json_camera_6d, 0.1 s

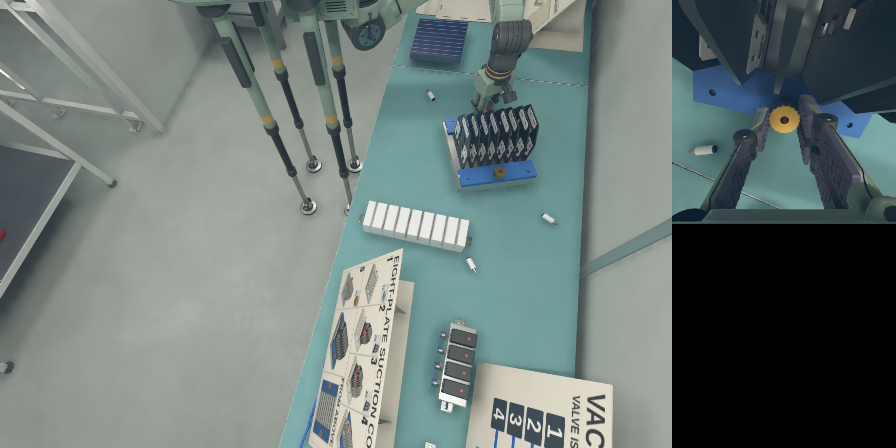R 427 -328 1028, 13 39 91, -94 35 -2, 28. Base. Camera 947, -13 -38 -91
{"arm": {"position": [0.427, -0.328, 1.028], "rotation": [0.324, 0.855, -0.405, -0.938, 0.347, -0.017], "gripper": 0.028}, "base": [0.000, 0.000, 0.000]}

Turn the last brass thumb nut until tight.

{"arm": {"position": [0.428, -0.329, 1.028], "rotation": [-0.111, 0.921, -0.373, -0.985, -0.051, 0.165], "gripper": 0.023}, "base": [0.000, 0.000, 0.000]}
